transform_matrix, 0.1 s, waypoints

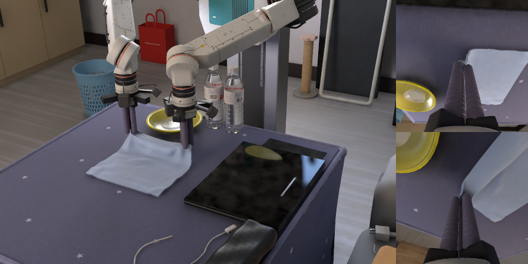R 749 -28 738, 0 0 -100, 8 100 0, 9. L 749 173 738, 0 0 -100, 97 26 0, 9. Camera 1870 901 1460, -76 -46 -46, -51 86 -4
right matrix: -0.997 0.082 0.003 0.749 0.082 0.997 0.000 -0.028 -0.003 0.000 -1.000 0.738; gripper: 0.009
left matrix: -0.262 0.965 0.002 0.749 0.965 0.262 0.002 0.173 0.001 0.002 -1.000 0.738; gripper: 0.009

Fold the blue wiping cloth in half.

right matrix: -0.986 0.081 0.149 0.791 0.081 0.997 -0.005 -0.032 -0.149 0.007 -0.989 0.749; gripper: 0.005
left matrix: -0.255 0.956 0.144 0.791 0.966 0.257 0.002 0.171 -0.035 0.140 -0.990 0.749; gripper: 0.004
